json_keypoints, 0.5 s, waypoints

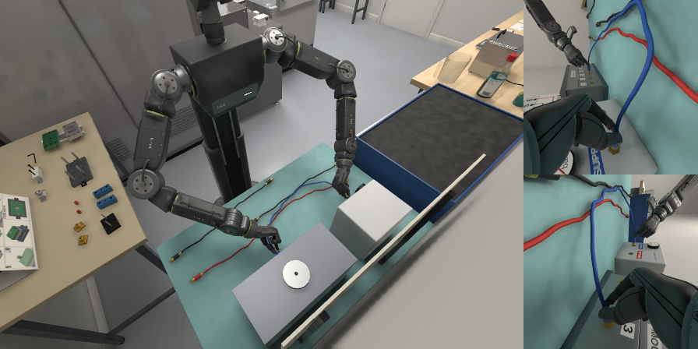R 560 -156 62, 74 -4 -67, 4 100 -1, 0, tips 13 28 106, 14 44 106, 5 38 54, -8 36 48, -18 34 44. L 557 210 64, 74 2 -67, -2 100 0, 0, tips 12 -28 106, 14 -45 106, 5 -38 54, -8 -35 49, -18 -35 44. Base. Camera 824 -344 921, -53 32 -79, 58 81 -6
{"right": {"points": [471.6, -151.5, 143.2, 559.8, -166.0, 62.5, 560.7, -145.7, 62.4], "thumb": [13.0, 27.9, 105.8], "index": [13.8, 43.9, 105.6], "middle": [5.4, 37.7, 54.4], "ring": [-8.1, 35.7, 48.4], "little": [-18.2, 34.0, 44.3]}, "left": {"points": [467.3, 207.6, 144.5, 556.3, 219.7, 64.3, 556.8, 199.6, 64.3], "thumb": [12.3, -28.5, 105.7], "index": [13.7, -44.6, 105.8], "middle": [5.3, -37.7, 54.2], "ring": [-8.1, -35.2, 48.6], "little": [-18.2, -34.9, 43.7]}, "base": [0.0, 0.0, 0.000]}

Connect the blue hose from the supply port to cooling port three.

{"right": {"points": [478.8, -150.3, 144.6, 567.2, -164.7, 64.1, 568.1, -144.7, 64.0], "thumb": [13.3, 42.0, 101.5], "index": [15.5, 34.4, 101.8], "middle": [5.4, 37.7, 54.3], "ring": [-8.1, 35.8, 48.2], "little": [-17.8, 34.0, 45.3]}, "left": {"points": [472.8, 205.8, 144.2, 561.7, 218.0, 63.9, 562.2, 198.0, 63.8], "thumb": [13.3, -41.5, 102.1], "index": [15.3, -35.0, 102.1], "middle": [5.4, -37.7, 54.1], "ring": [-8.1, -34.8, 48.9], "little": [-18.0, -34.9, 43.6]}, "base": [-0.1, 0.0, 0.000]}
